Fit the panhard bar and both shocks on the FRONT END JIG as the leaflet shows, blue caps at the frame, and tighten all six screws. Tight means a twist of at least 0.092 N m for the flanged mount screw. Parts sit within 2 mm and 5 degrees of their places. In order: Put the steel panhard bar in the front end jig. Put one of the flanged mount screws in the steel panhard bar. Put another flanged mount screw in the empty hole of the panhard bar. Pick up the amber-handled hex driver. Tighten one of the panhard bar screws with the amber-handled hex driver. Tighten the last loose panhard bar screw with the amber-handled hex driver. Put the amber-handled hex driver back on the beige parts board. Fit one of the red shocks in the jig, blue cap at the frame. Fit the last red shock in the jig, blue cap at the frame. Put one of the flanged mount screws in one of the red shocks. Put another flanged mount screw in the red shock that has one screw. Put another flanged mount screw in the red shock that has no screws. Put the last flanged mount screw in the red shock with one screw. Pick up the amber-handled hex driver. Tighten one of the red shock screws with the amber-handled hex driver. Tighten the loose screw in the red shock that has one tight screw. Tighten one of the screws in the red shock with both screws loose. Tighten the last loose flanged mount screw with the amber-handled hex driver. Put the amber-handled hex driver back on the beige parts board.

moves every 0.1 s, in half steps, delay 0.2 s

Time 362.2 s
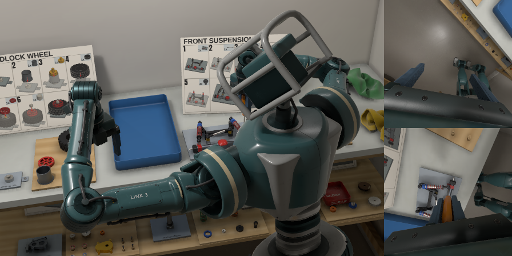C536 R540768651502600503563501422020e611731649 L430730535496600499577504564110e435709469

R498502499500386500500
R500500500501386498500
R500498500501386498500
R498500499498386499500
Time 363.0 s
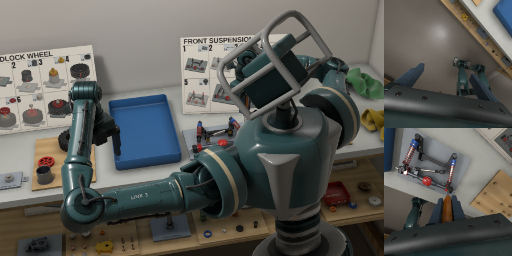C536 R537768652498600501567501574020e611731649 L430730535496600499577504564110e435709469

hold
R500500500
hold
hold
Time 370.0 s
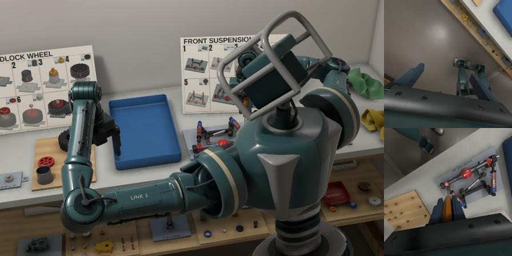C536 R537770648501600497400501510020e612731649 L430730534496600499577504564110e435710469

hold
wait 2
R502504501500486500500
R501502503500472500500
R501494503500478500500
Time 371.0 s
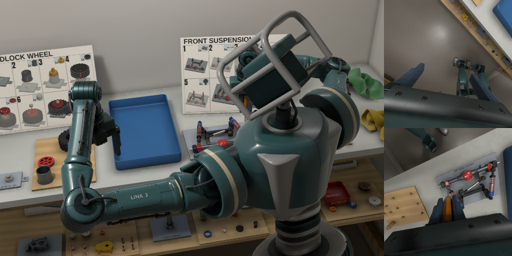C536 R538767648501600497400501494020e612731649 L430730535496600499577504564110e435710469

R587482538500416500500
R595488543500406500500
R594492542500402500500
R595494540500400500500
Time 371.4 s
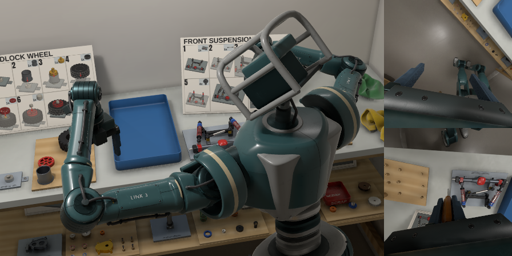C536 R555762655502600497416500446020e623728645 L430730535496600499577504564110e435710469

R595496540500402500500
R595496543500402500500
R594500545501400498500
R593500547503402499500
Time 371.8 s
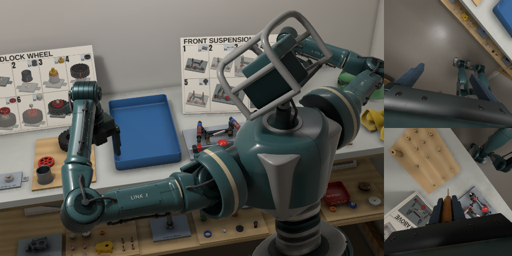C536 R577761665503600499474500403020e640725637 L430730535496600499577504564110e435710469

R593500544500404500500
R594500542500404500500
R594502542500402500500
R593506539500404500500
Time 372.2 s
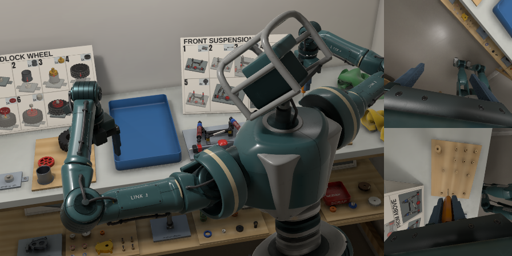C536 R598761676502600501546500411020e650722628 L430730535496600499577504564110e435710469

R588510536500406500500
R582512535501412498500
R565518527501430498500
R546522521500450500500
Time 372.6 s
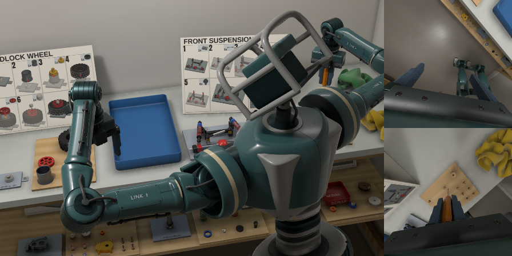C536 R617763686500600502593501462020e655720622 L430730535496600499577504564110e435710469

R524524510500472500500
R508522502
R500514500
Re503506499
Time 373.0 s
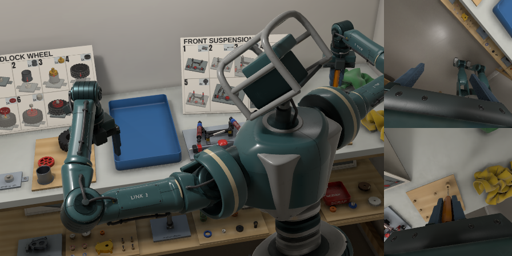C536 R626768690499600502600501493020e656719621 L430730535496600499577504564110e435710469

hold
hold
hold
hold
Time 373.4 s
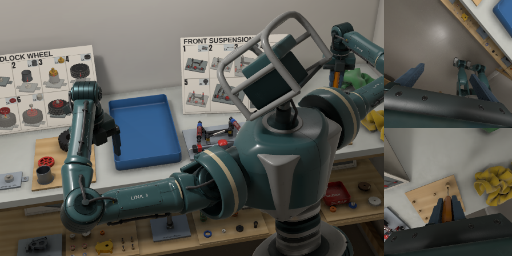C536 R626769690499600503600501493020e656720621 L430730535496600499577504564110e435710470

hold
R499502502500498500500
R500508504502496501500
R501514503
R500520500
R500528500
R501536503
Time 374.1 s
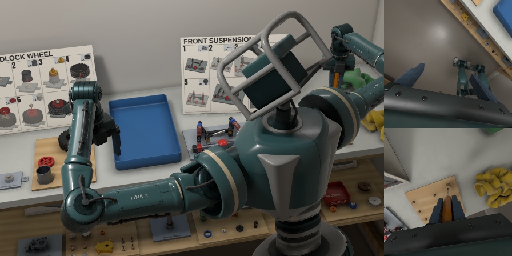C536 R625771690499600503600501495020e656720621 L430730535496600499577504564110e435710470

R502536501
R500528500
R500518500
R500512500
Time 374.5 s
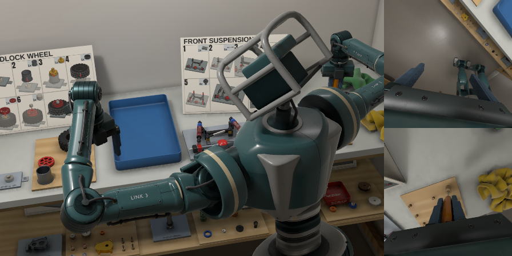C536 R625778691499600503600501495020e656720621 L430730535496600499577504564110e435710470

hold
hold
hold
hold
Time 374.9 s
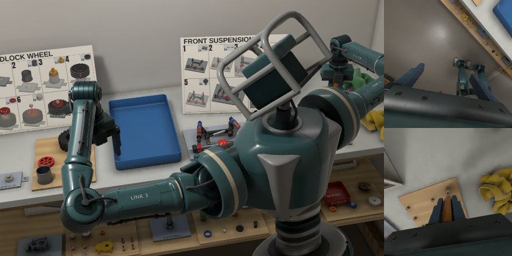C536 R626781691499600503600501495020e656720621 L430730535496600499577504564110e435710470

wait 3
R499500502500500500516
hold
R498500499
hold
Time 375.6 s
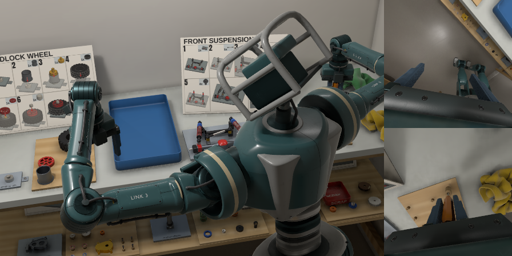C536 R625781691499600503600501495030e656720621 L430730535496600499577504564110e435710470

hold
hold
R502492501
R502478501
R499458502
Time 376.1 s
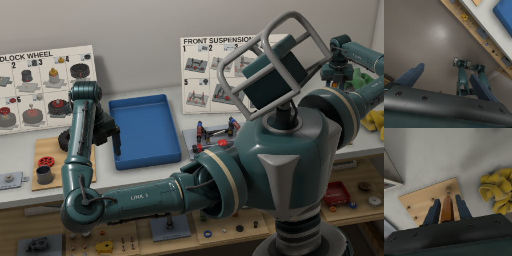C536 R625781691499600503600501495036e656720621 L430730535496600499577504564110e435710470

R498442503
R496430502
R496424500
R505422491
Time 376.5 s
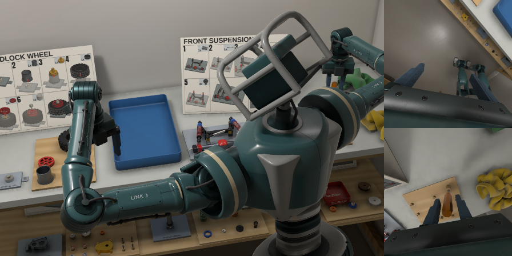C536 R625772691499600503600501495036e656720621 L430730535496600499577504564110e435710470

R516422481
R534434460
R549450441e533492452
R555470432
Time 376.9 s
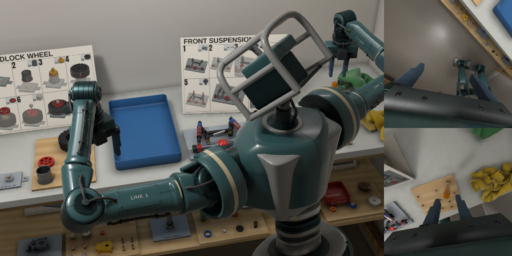C536 R626755689499600503600501495036e655720621 L430730535496600499577504564110e435710470

R549488434
R540500445e530472434
R532506458e521470445
R521510473e513476459
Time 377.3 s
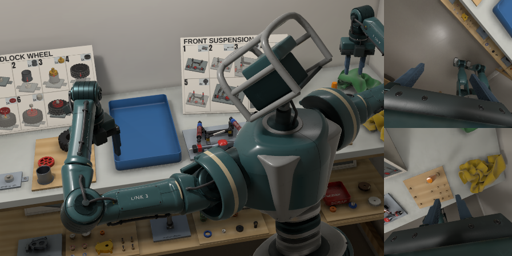C536 R637748675499600504600501495036e663717608 L430730535496600499577504564110e435710470

R510512483e506492478
R504506493
hold
hold
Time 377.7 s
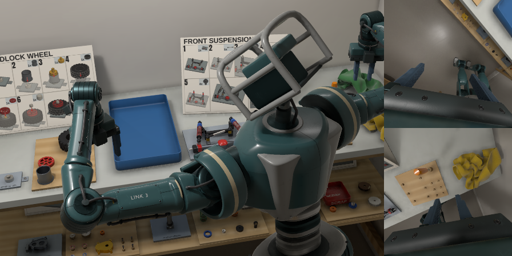C536 R642749669499600503600501495036e667712598 L430730534496600499577504564110e435710469

hold
hold
hold
hold
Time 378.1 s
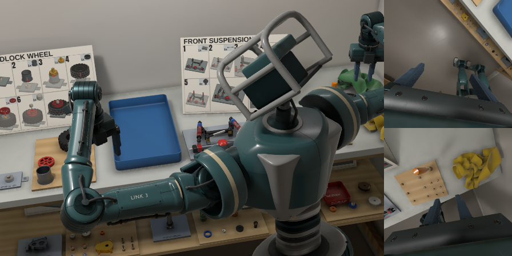C536 R643750668499600503600501495036e667712598 L430730535496600499577504564110e435710469

hold
hold
hold
hold
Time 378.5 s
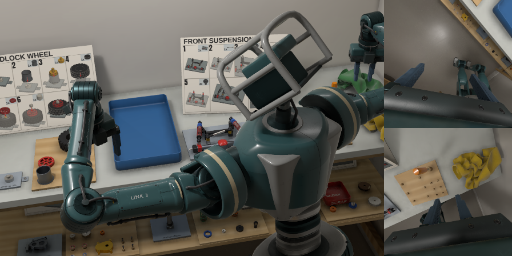C536 R643750668499600503600501495036e667712598 L430730535496600499577504564110e435710469

done
